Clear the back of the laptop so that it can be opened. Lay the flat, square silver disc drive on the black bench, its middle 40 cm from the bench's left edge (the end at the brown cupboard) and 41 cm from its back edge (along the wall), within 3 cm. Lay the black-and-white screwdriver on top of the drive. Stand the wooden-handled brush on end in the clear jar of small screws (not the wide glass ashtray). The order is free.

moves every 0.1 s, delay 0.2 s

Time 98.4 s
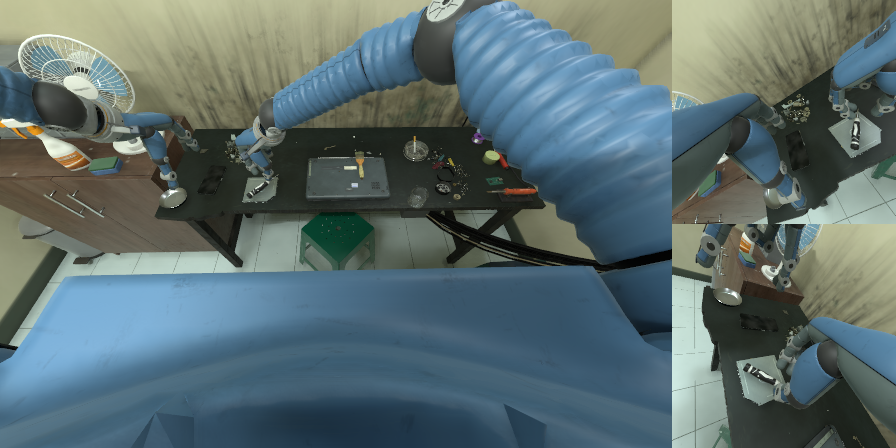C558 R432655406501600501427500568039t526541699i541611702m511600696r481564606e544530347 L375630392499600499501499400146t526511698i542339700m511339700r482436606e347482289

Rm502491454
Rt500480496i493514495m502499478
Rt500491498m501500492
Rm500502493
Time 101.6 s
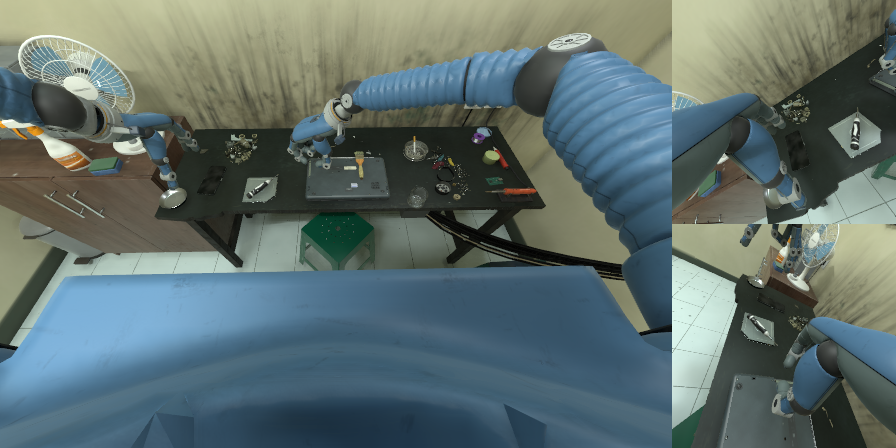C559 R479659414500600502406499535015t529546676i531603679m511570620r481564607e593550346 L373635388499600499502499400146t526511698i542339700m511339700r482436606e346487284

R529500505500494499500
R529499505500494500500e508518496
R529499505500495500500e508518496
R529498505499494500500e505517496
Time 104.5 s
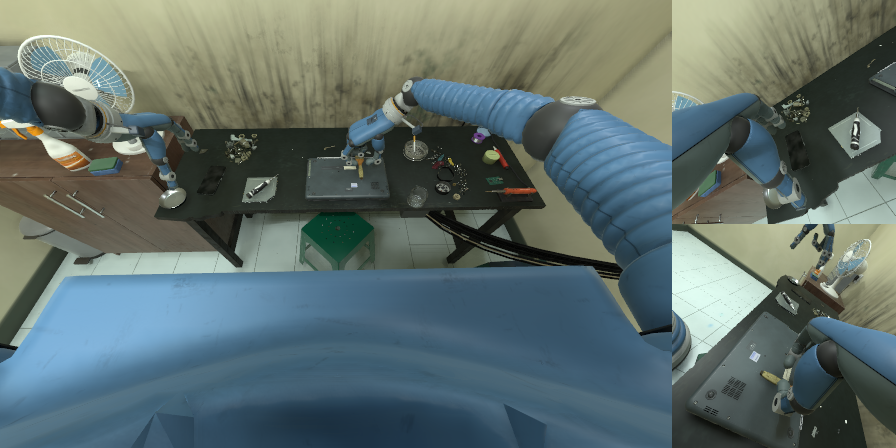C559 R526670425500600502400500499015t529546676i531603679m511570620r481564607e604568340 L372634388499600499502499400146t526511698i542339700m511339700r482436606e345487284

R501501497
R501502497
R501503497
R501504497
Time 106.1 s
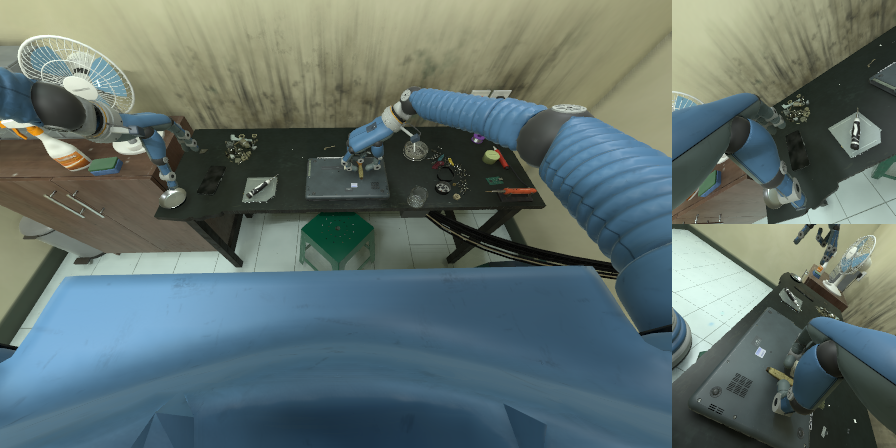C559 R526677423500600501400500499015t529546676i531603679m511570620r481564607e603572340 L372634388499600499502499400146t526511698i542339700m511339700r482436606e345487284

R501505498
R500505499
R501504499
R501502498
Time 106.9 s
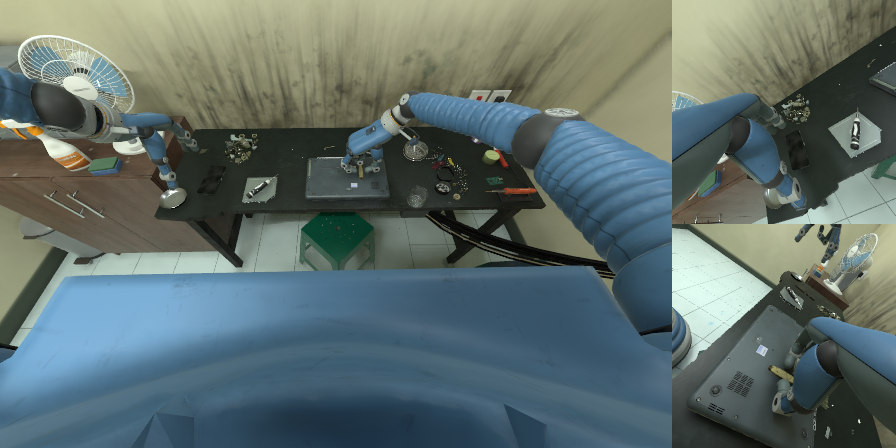C559 R526679423500600501400500499014t529547676i531603678m511570620r481564607e602573340 L372634388499600499502499400146t526511698i542339700m511339700r482436606e345487284

hold
Ri499501501
hold
hold
R501499498
hold
Ri500501500
R501500498
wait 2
R501499498500499500500t500501500
Rt500505500i500496501
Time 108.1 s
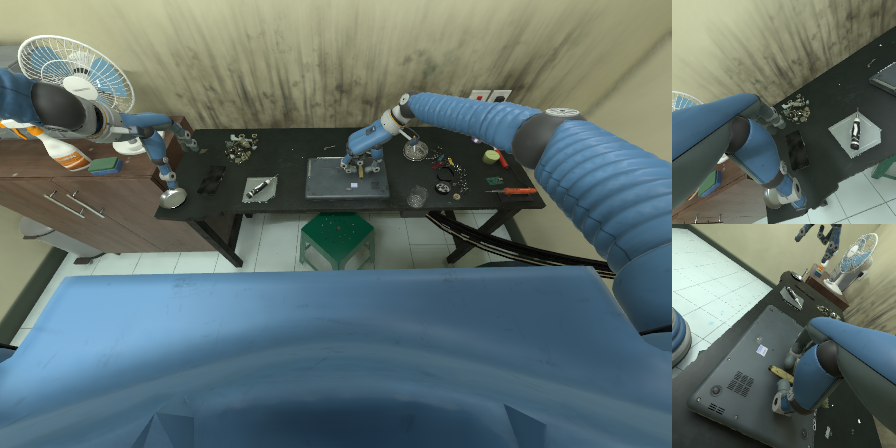C559 R526679423500600502400500499014t529547676i531604678m511570620r481564607e602573340 L372634388499600499502499400146t526511698i542339700m511339700r482436606e345487284

hold
Ri500495500
Rt500502500i501494500
hold
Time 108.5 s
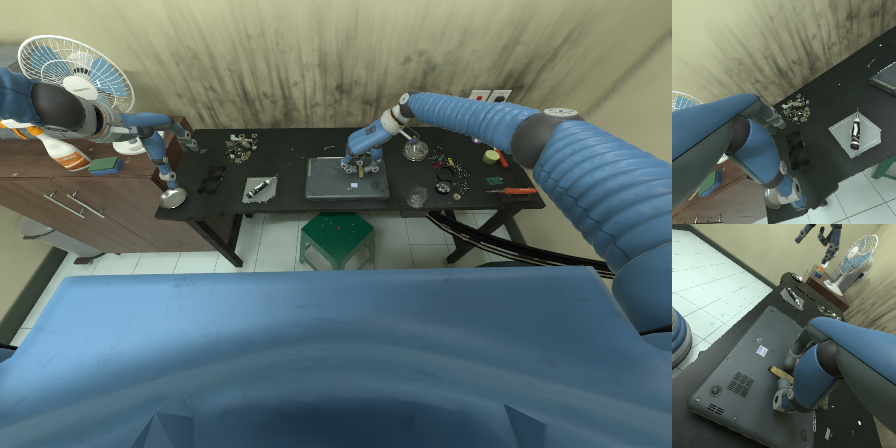C559 R526679423500600501400500498008t529551676i532600679m511570620r481564607e602573340 L372634388499600499502499400146t526511698i542339700m511339700r482436606e345487284

Rt500502500i500495500
Rt500503500i500495500
Rt500503500i500495500
Rt500499500i500499500
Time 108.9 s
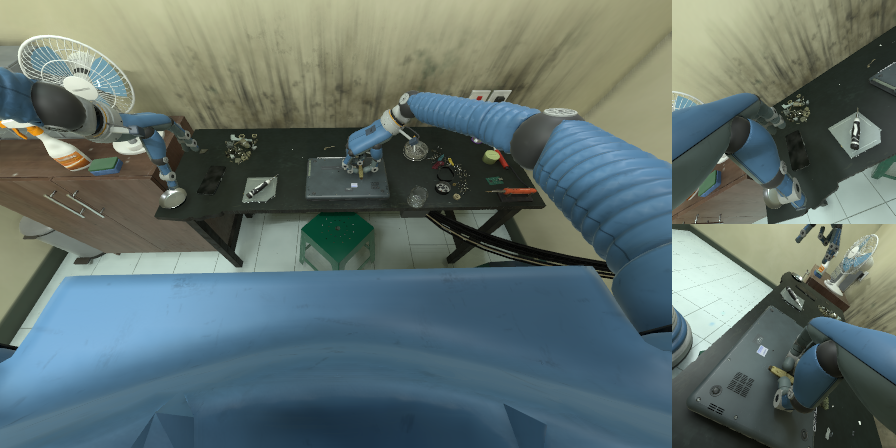C559 R526679423500600501400500498003t529553676i532595679m511570620r481564607e602573340 L372634388499600499502499400146t526511698i542339700m511339700r482436606e345487284

Rt500501499i500498499m500500498r500500498
Rt501502498i501498498m500499495r500500495
Rm500499495
Rt500504499i500497499m500500495r500500495
Rm500500495r500500495
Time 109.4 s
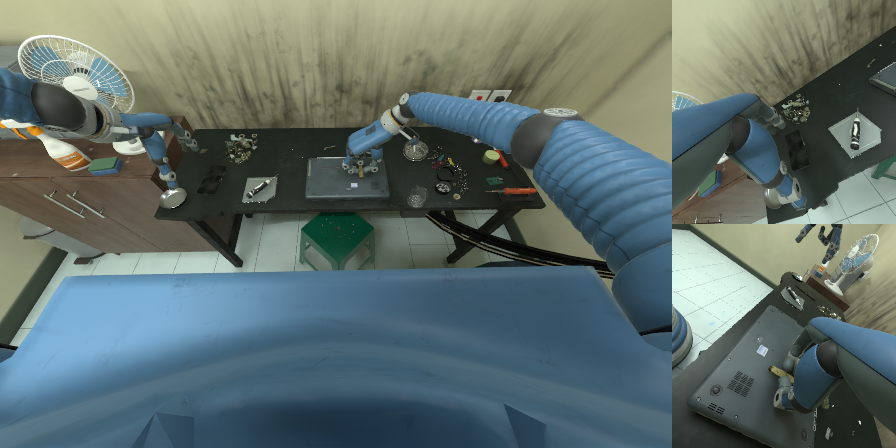C559 R526679423500600501400500498002t530554675i533593678m511569615r481564602e602573340 L372634388499600499502499400146t526511698i542339700m511339700r482436606e345487284

Rm500500495r500501495
R501499499m500500495r500501496
L501498499
Rm500501497r500502498
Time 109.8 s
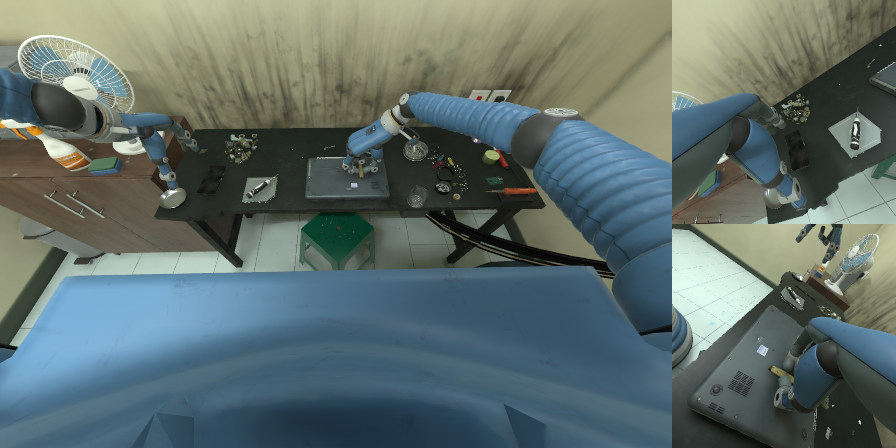C559 R526679423500600501400500498001t529554676i533593678m511570609r481565596e602573340 L372634388499600499502499400146t526511698i542339700m511339700r482436606e345487284

hold
hold
R501499498
hold
R501498498
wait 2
R501497498
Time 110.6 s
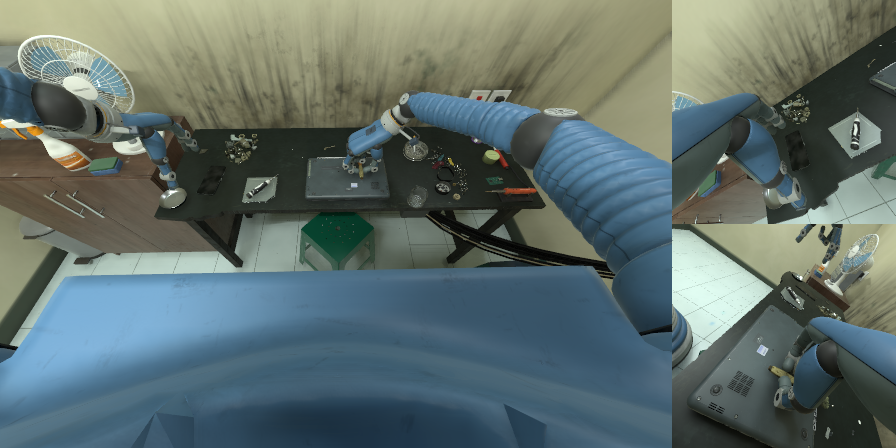C559 R526679423500600501400500498002t529554676i533593678m511571606r481567594e602573340 L372634389499600499502499400146t526511698i542339700m511339700r482436606e345487284

hold
R501496498
R501496498
R501496498
R501496499t501503499i501496499m500501499r500500499
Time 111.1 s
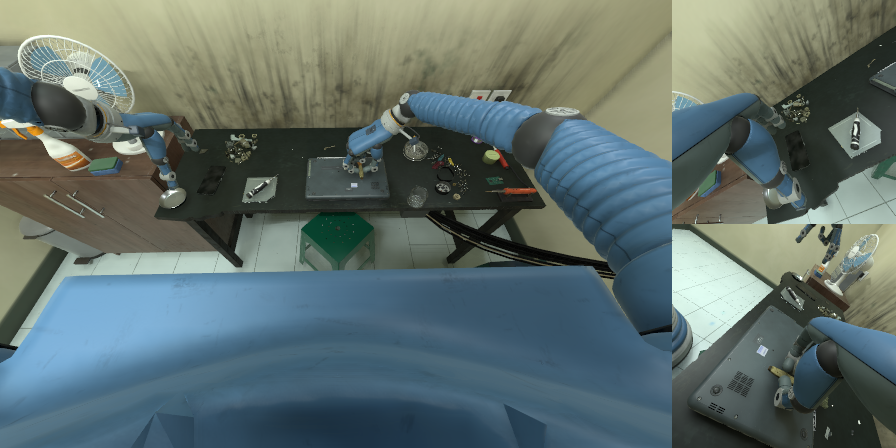C559 R526679423500600501400500498001t529555676i533593678m511571606r481567594e602573340 L372634388499600499502499400146t526511698i542339700m511339700r482436606e345487284

R501495499m500501498r500501498
Rt501504499m500501497r500501497
R501495498m500500497r500501497
R501495498i500496498
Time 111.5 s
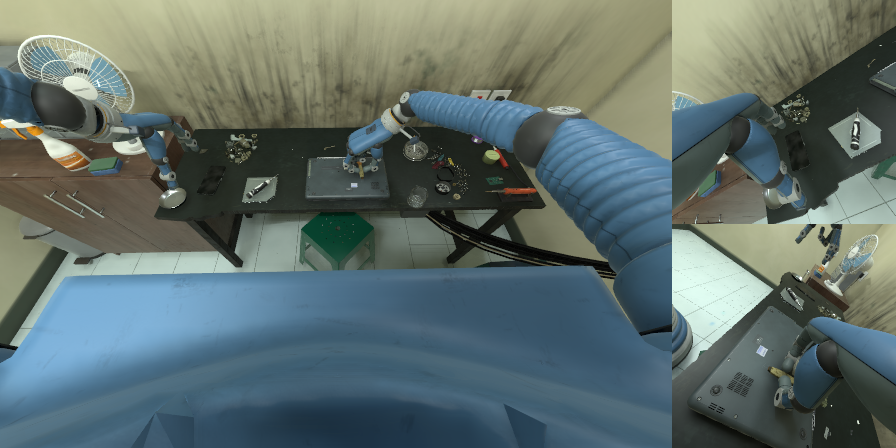C559 R526678423500600501400500498001t529555676i533592679m511572604r481568592e602572340 L372634388499600499502499400146t526511698i542339700m511339700r482436606e345487284

R501494498
R501493499
R500492499
R500492499
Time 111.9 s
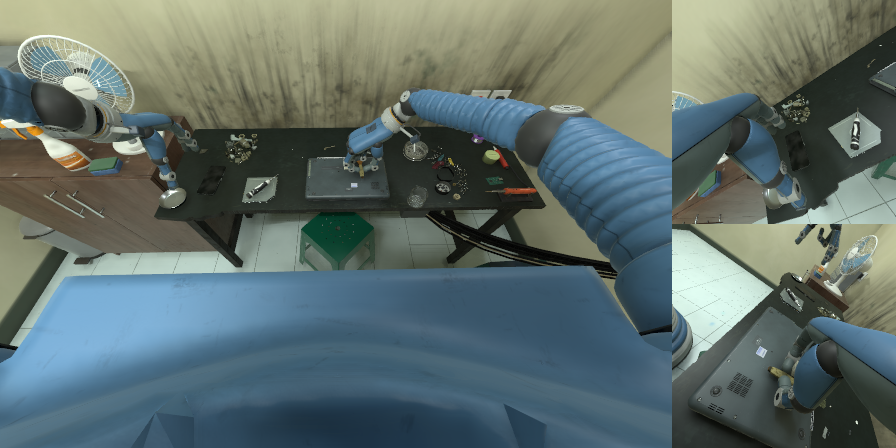C559 R526677423500600501400500498001t529555676i533592678m511571602r481569590e603571340 L372634388499600499502499400146t526511698i542339700m511339700r482436606e345487284

R500492498
R501493498
R501494498
hold
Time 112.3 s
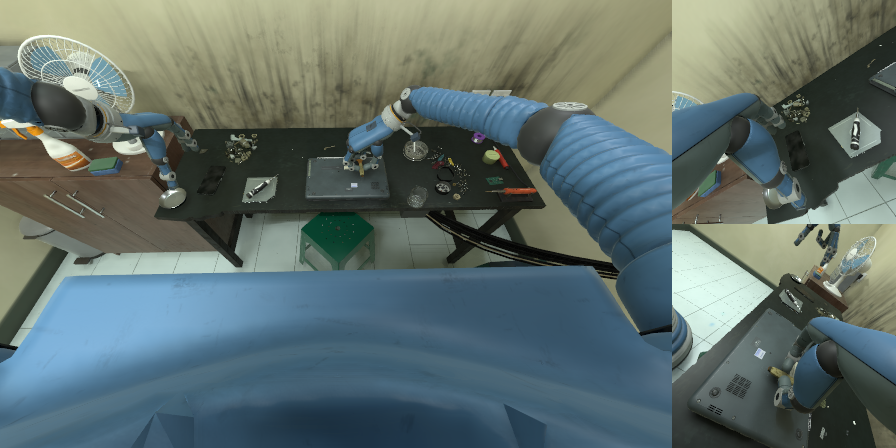C559 R526675423500600501400500498001t529555676i533592678m511571602r481569590e604570340 L372634388499600499502499400146t526511698i542339700m511339700r482436606e345487284

hold
hold
R501495498499502500500
R502491498497503500500
R503486499495504501500
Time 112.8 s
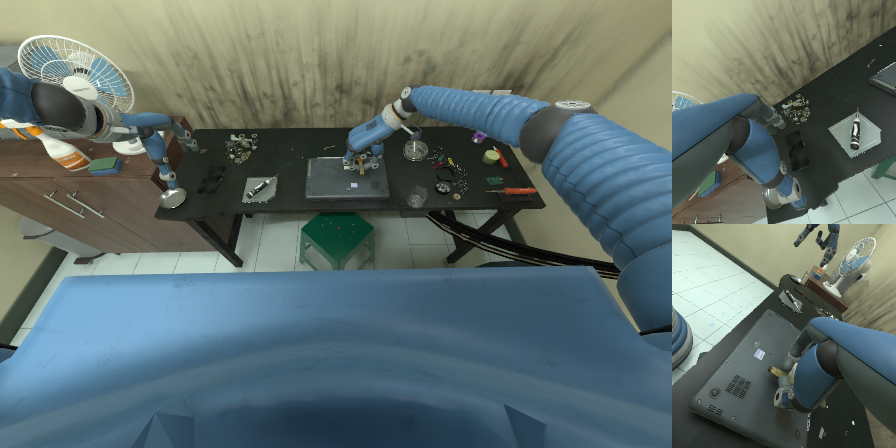C559 R526674423500600501400500498001t529555676i533592678m511571602r481569590e604570340 L372634388499600499502499400146t526511698i542339700m511339700r482436606e345487284

R503483500493506501500
R504479499491508501500
R505476498490509501500
R506475497489510501500
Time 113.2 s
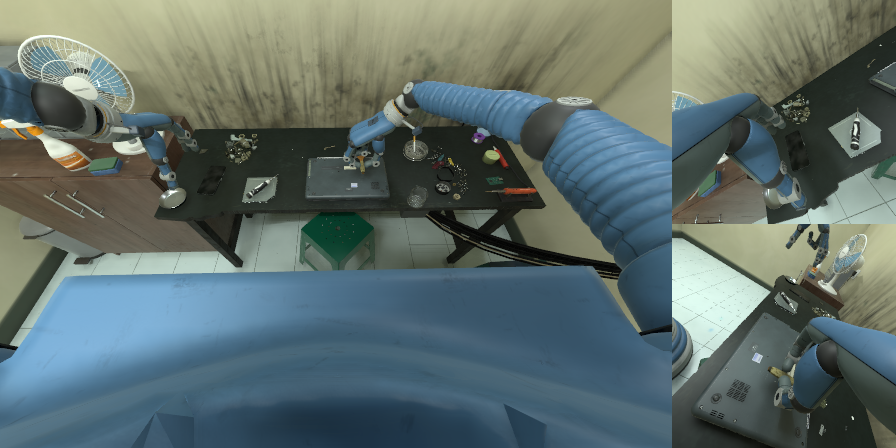C559 R527670423499600494400499505001t529555676i533592678m511571602r481569590e603568341 L372634388499600499502499400146t526511698i542339700m511339700r482436606e345487284

R507476497488510501500
R509479497488510503500
R510482496489511505500
R513485495490511506500
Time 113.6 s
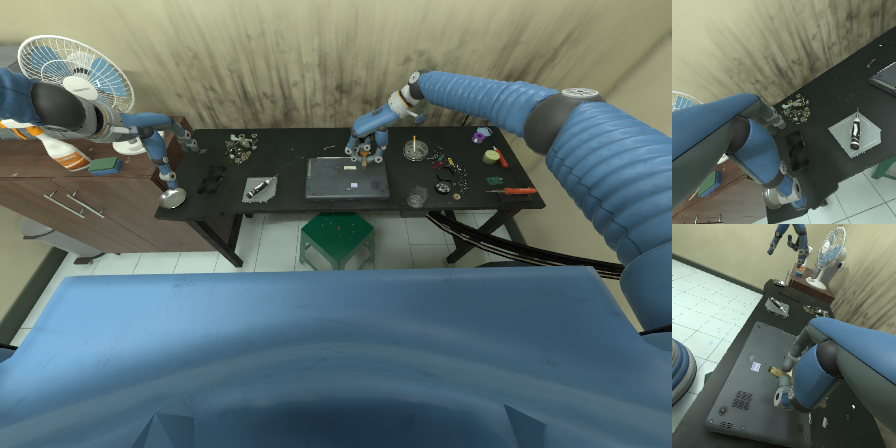C559 R528662422496598481401499516001t529555676i533592678m511571602r481569590e603565342 L372634388499600499502499400146t526511698i542339700m511339700r482436606e345487284

R515487493491511506500
R515488493491511507500
R516489492491511507500e509511494
R514489492491511507500e509513493
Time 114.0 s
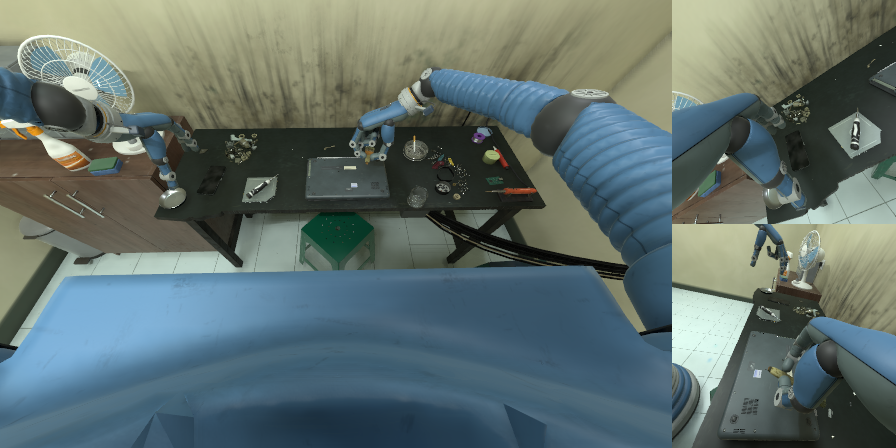C559 R532657419485594471405494531001t529555676i533592678m511571602r481569590e609565340 L372634388499600499502499400146t526511698i542339700m511339700r482436606e345487284

R514489491491511507500
R514490491491511507500
R514491491491511508500
R514491492491512508500
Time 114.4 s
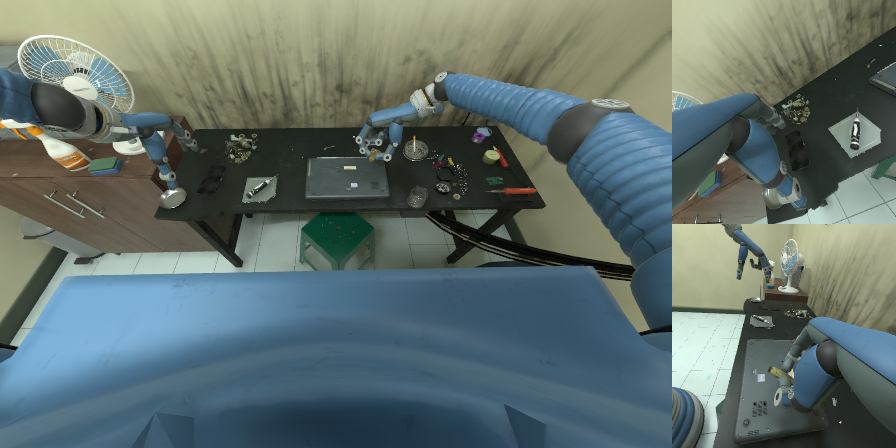C559 R535654417475590465410491542001t529555676i533592678m511571602r481569590e616568336 L372634388499600499502499400146t526511698i542339700m511339700r482436606e345487284

R514490492491512508500
R514490492491511507500
R515489492491511507500
R514489492491511508500
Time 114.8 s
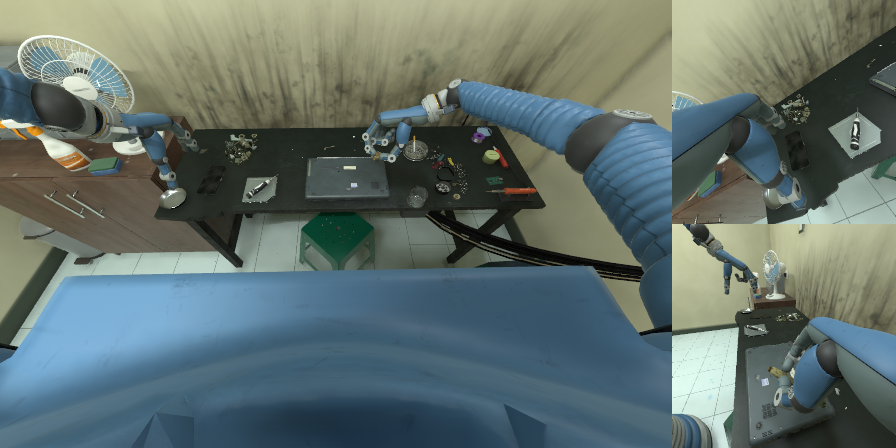C559 R539651415462584460417489555001t529555676i533592678m511571602r481569590e625570331 L372634388499600499502499400146t526511698i542339700m511339700r482436606e345487284

R514490492490511508500
R513490491490511508500
R513490491490511507500
R514490491491511507500
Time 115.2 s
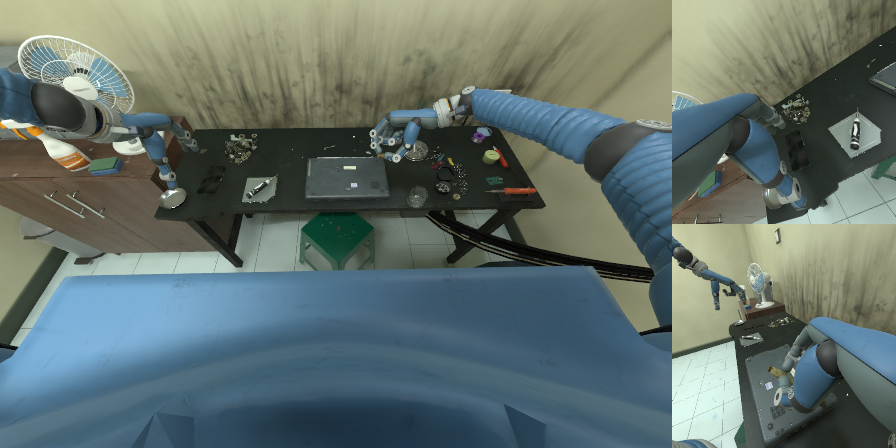C559 R542648412450575457426489566001t529555676i533592678m511571602r481569590e632571327 L372634388499600499502499400146t526511698i542339700m511339700r482436606e345487284

R514491491491511507500
R515492490491511508500
R515492491491511508500
R514491491491511508500
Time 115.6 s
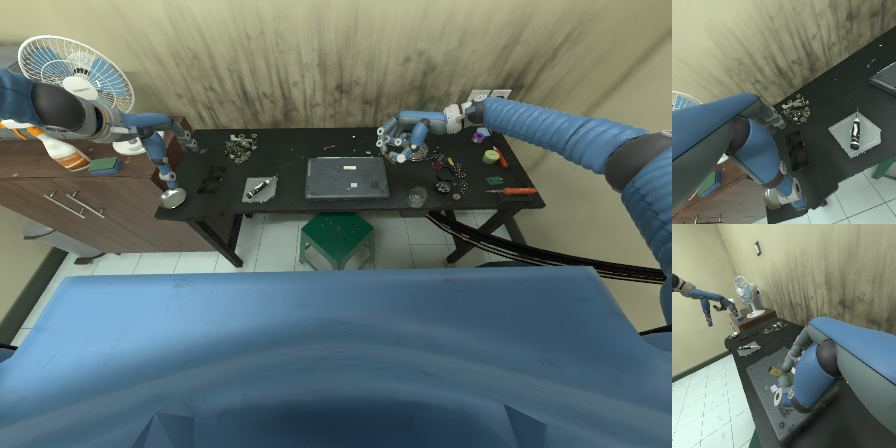C559 R546644410439567457436491576001t529555676i533592678m511571602r481569590e640572321 L372634389499600499502499400146t526511698i542339700m511339700r482436606e345487284

R513491491491511508500
R512490491491511508500
R513490490491511507500e516507481
R513490490491511507500
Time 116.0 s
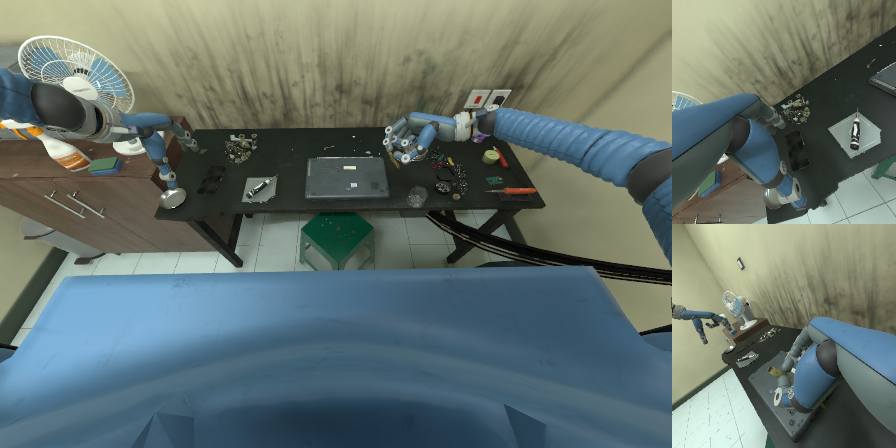C559 R549641408428556459447494585001t529555676i533592678m511571602r481569590e647573314 L372634389499600499502499400146t526511698i542339700m511339700r482436606e345487285

R513490490491511507500
R514491489491511508500
R516492488491511508500
R518495485492511508500
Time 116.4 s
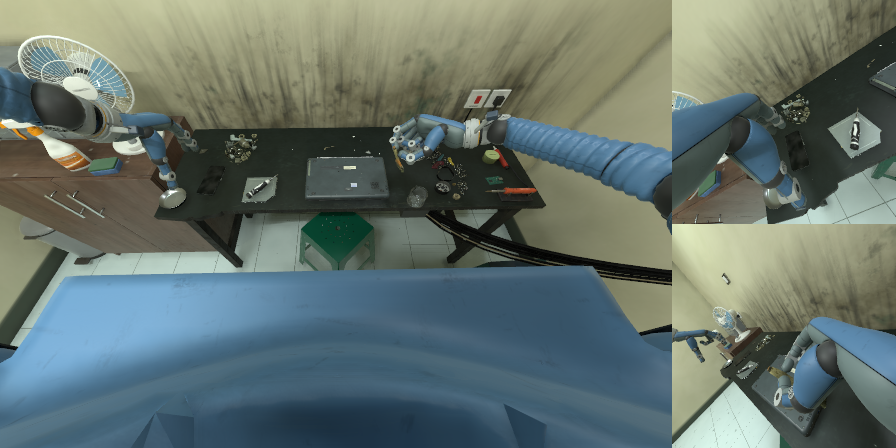C559 R553638405419547464459500591001t529555676i533592678m511571602r481569590e655573306 L372634389499600499502499400146t526511698i542339700m511339700r482436606e345487285

R520496483493512508500
R522497481495512508500
R524497479497512508500
R526498478497511508500
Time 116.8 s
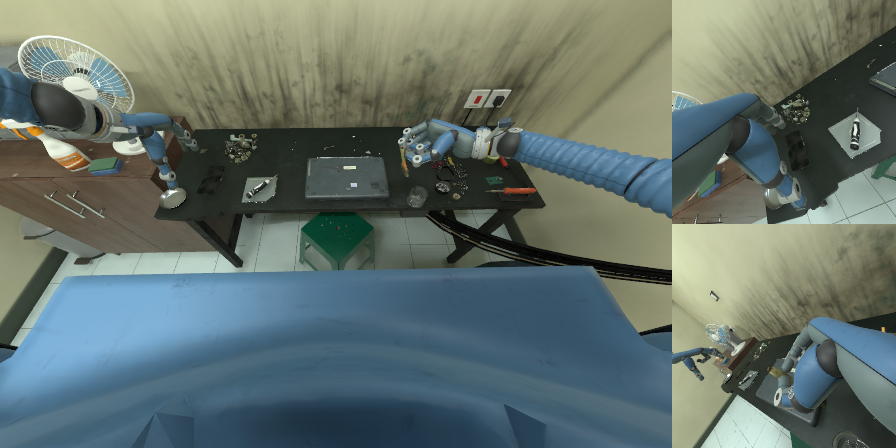C559 R558636401411537472472504596001t529555676i533592678m511571602r481569590e663574295 L372634389499600499502499400146t526511698i542339700m511339700r482436606e345487285

R527498478498511508500
R528499478498511508500
R527499479498511508500
R524500480498510508500
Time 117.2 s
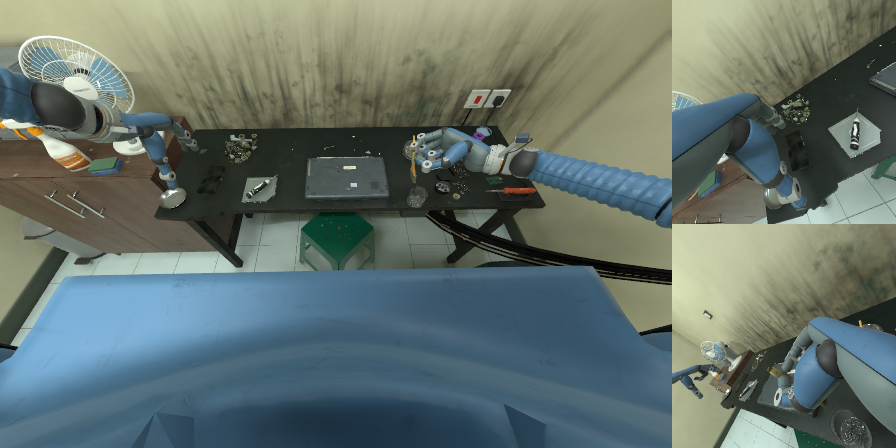C559 R567635395406529484485505599001t529555676i533592678m511571602r481569590e670574282 L372634389499600499502499400146t526511698i542339700m511339700r482436606e345487285

R519500483498509507500
R514500486498506506500
R510499489498504505500
R506498493499502503500
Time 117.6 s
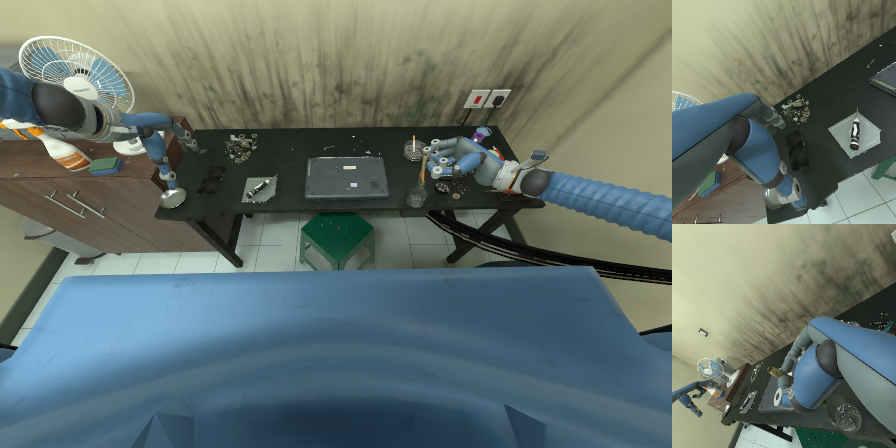C559 R574635390402521495496506600001t529555676i533592678m511571602r481569590e674573272 L372634389499600499502499400146t526511698i542339700m511339700r482436606e345487286

hold
hold
hold
hold
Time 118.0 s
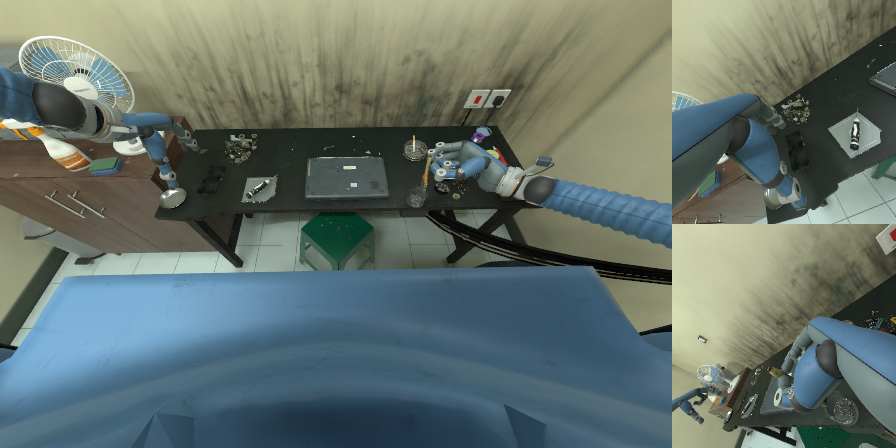C559 R575635389402519496498507600001t529555676i533592678m511571602r481569590e675573270 L372634389499600499502499400146t526511698i542339700m511339700r482436606e345487286

Rt501505498m500501499
hold
R498499499
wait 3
R500498499
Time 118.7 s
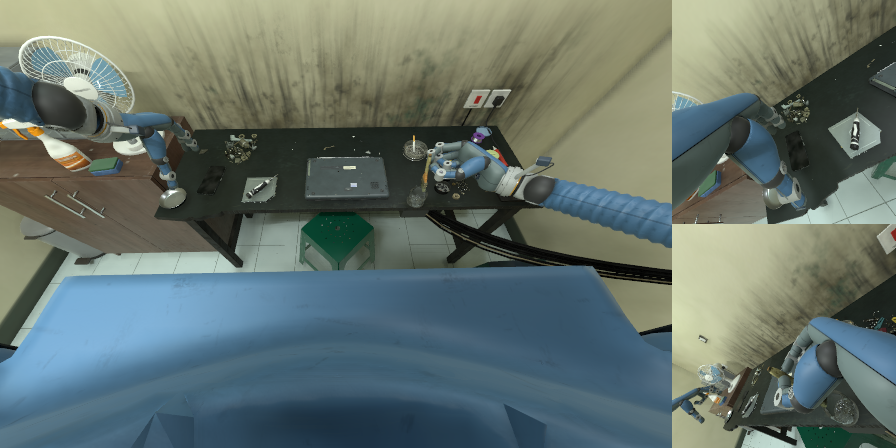C559 R575635389402519496498507600001t529555676i533592678m511572601r481569590e674574270 L372634389499600499502499400146t526511698i542339700m511339700r482436606e345487286

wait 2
R499500499
R499502499
R498504500
R498506501500499500500e493513507
R498509501e492514508
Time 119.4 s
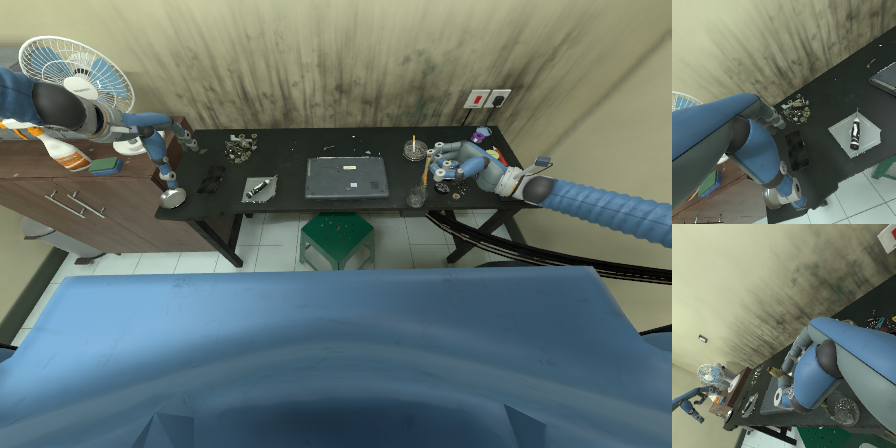C559 R574636389402519496498507600001t529555676i533592678m511572601r481569590e674574270 L372634389499600499502499400146t526511698i542339700m511339700r482436606e345487286

R498511501501498500500
R498513500501498500500
R498513500
R497513500500499500500
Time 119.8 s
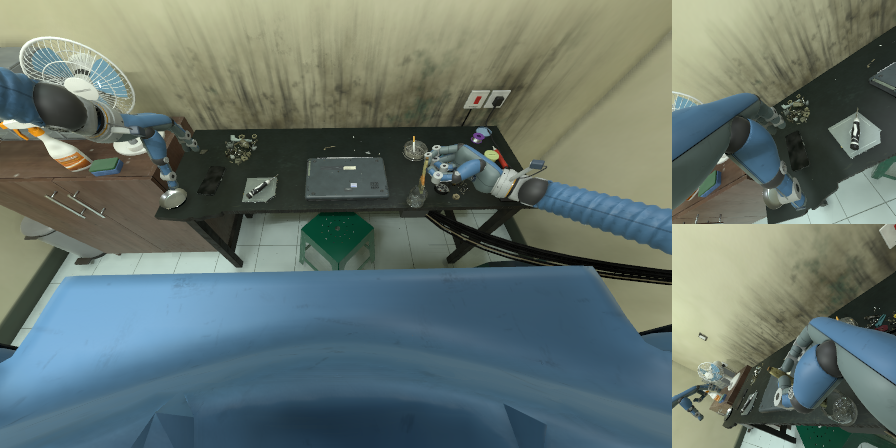C559 R574640390402519494495507600001t529555676i533592678m511572601r481569590e672578272 L372635389499600499502499400146t526511698i542339700m511339700r482436606e345487286

R498513499
R498513499500499500500
R498513499
R498513499
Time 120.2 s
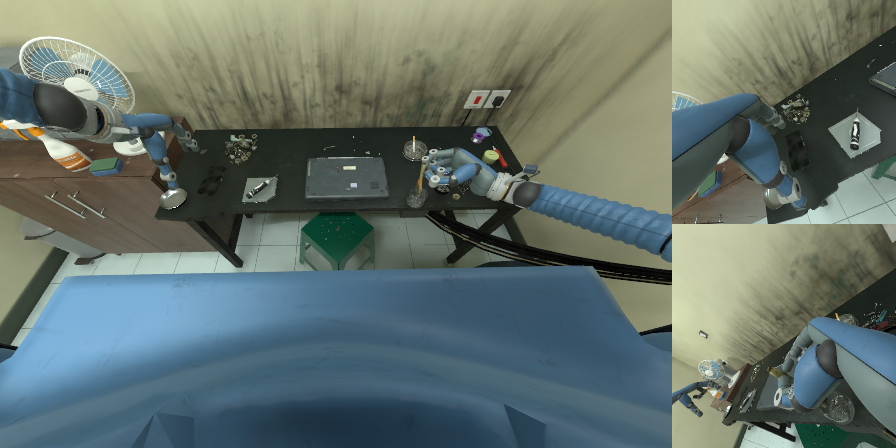C559 R573645390402518493494506600001t529555676i533592678m511572601r481569590e670581274 L372635389499600499502499400146t526511698i542339700m511339700r482436606e345487286

R498513499
R499512499
R499509499
R500507499
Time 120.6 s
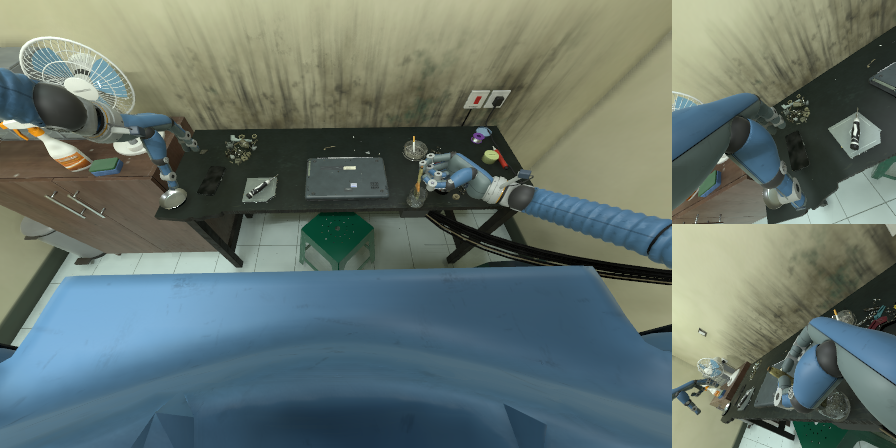C559 R573649390402518492493506600001t529555676i533592678m511572601r481569590e668584275 L372635389499600499502499400146t526511698i542339700m511339700r482436606e345487286

R500504499500499499500
R500502499
hold
R500499499500500500500
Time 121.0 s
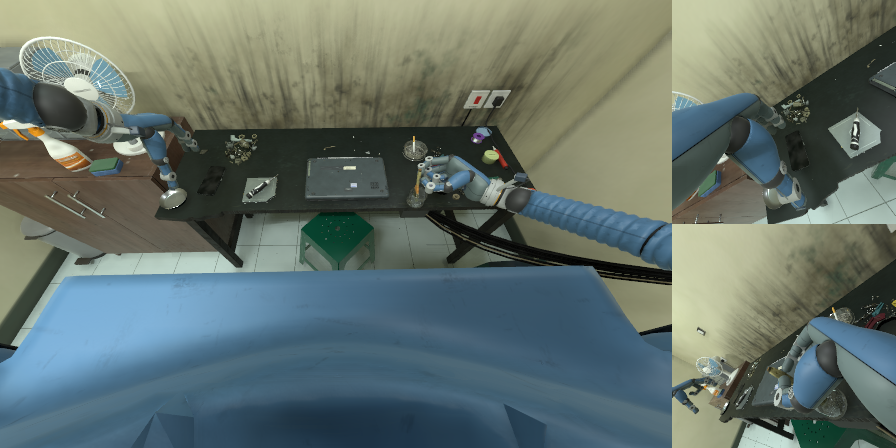C559 R573652390402519492493506600001t529555676i533592678m511572601r481569590e668585276 L372635389499600499502499400146t526511698i542339700m511339700r482436606e345487286

hold
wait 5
R501499499
R501500499
hold
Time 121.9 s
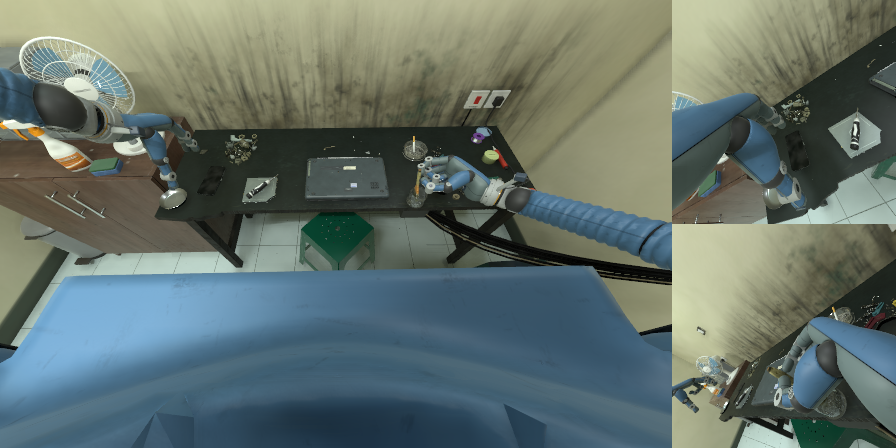C559 R573652390402519492493507600001t529555676i533592678m511572601r481569590e668585276 L372635389499600499502499400146t526511698i542339700m511339700r482436606e345487286

R500501499
hold
R499501498
R499501498
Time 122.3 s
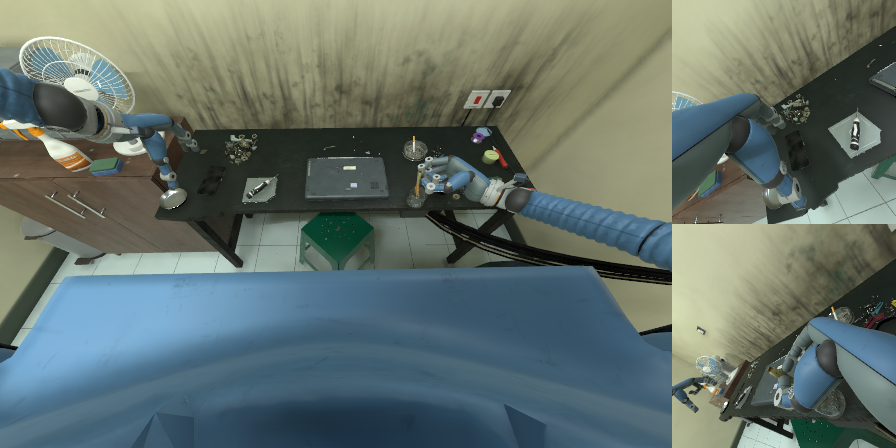C559 R573653390402519492493506600001t529555676i533592678m511572601r481569590e667586276 L372635389499600499502499400146t526511698i542339700m511339700r482436606e345487286

R499501499
hold
R499500500
R499501499
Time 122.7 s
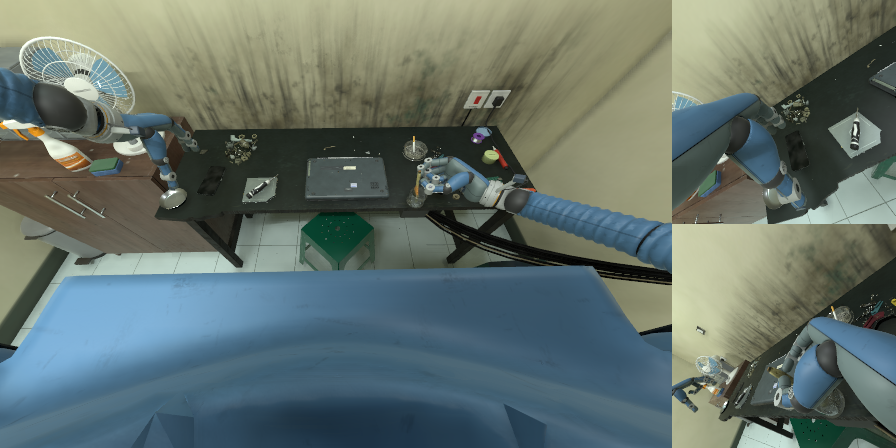C559 R573654390402519492493507600001t529555676i533592678m511572601r481569590e667586277 L372635389499600499502499400146t526511698i542339700m511339700r482436606e345487286

R499501499
R500501499
R500501499
hold
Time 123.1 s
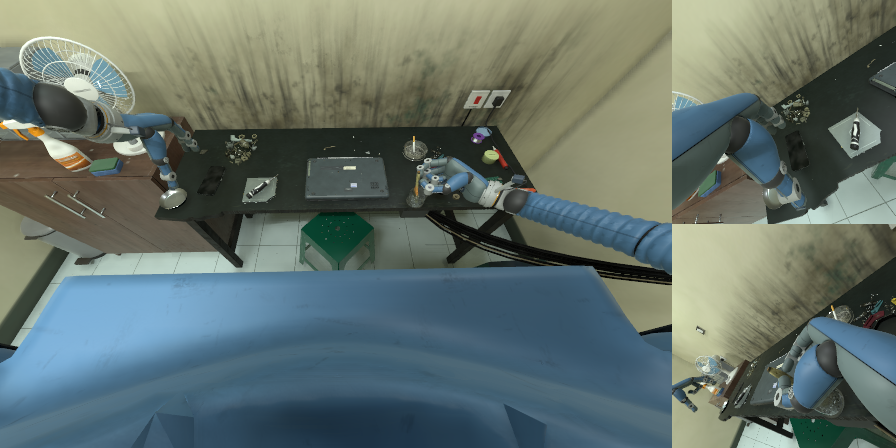C559 R573654390402519492493507600001t529555676i533592678m511572601r481569590e667587277 L372635389499600499502499400146t526511698i542339700m511339700r482436606e345487286

R499501498
R499501499
hold
R500500500
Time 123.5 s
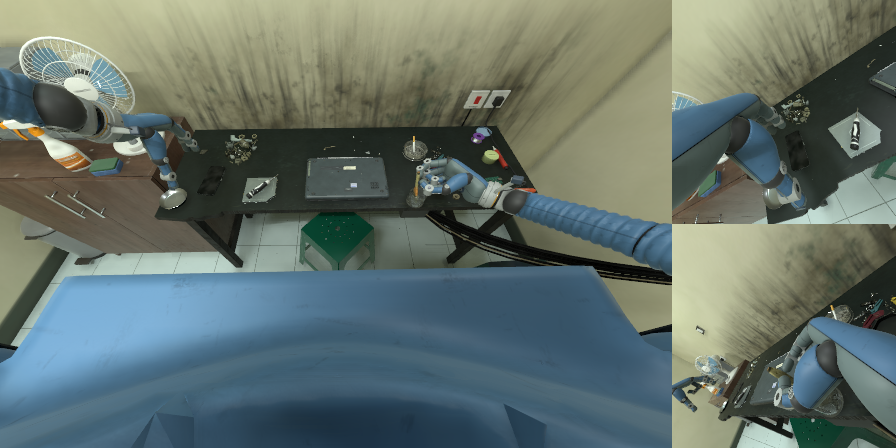C559 R573655390402519492493506600001t529555676i533592678m511572601r481569590e666587277 L372635389499600499502499400146t526511698i542339700m511339700r482436606e345487286

R500500500
R500501499
R500501499
R500501499
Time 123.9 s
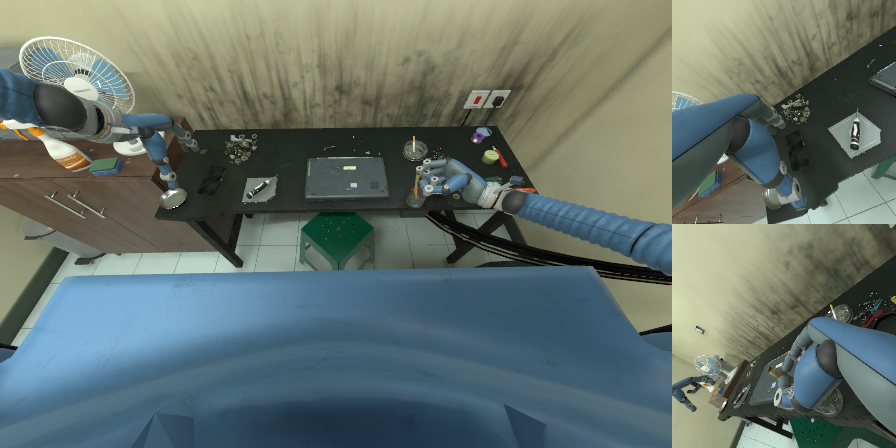C559 R573656390402519492493506600001t529555676i533592678m511572601r481569590e666588277 L372635389499600499502499400146t526511698i542339700m511339700r482436606e345487286

R499500499
R499500498
hold
hold
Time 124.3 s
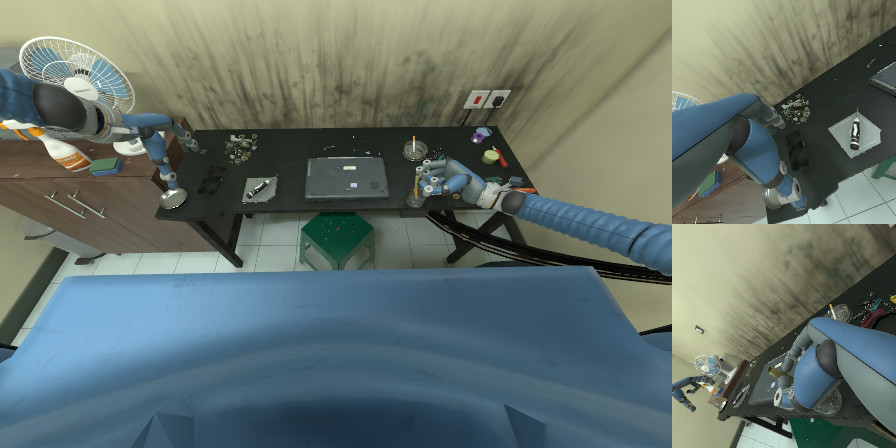C559 R573656390402519492493506600001t529555676i533592678m511572601r481569590e666588277 L372635389499600499502499400146t526511698i542339700m511339700r482436606e345487286

hold
hold
hold
hold
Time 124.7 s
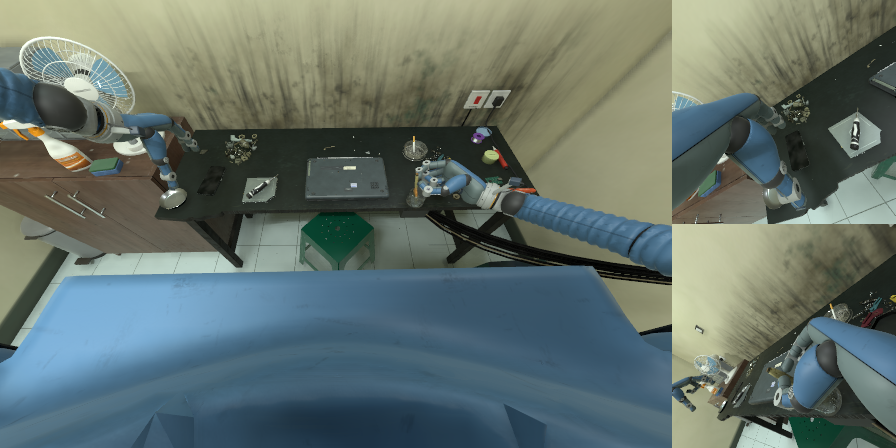C559 R572657390402519492493506600001t530555676i533592678m511572601r481569590e666588277 L372635389499600499502499400146t526511698i542339700m511339700r482436606e345487286

hold
hold
hold
hold
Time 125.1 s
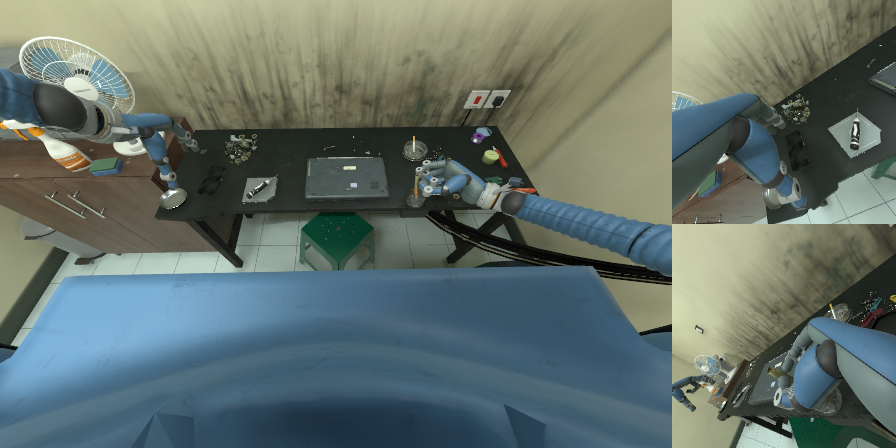C559 R572657390402519492493507600001t530555676i533592678m511572601r481569590e666588277 L372635389499600499502499400146t526511698i542339700m511339700r482436606e345487286

hold
hold
hold
hold
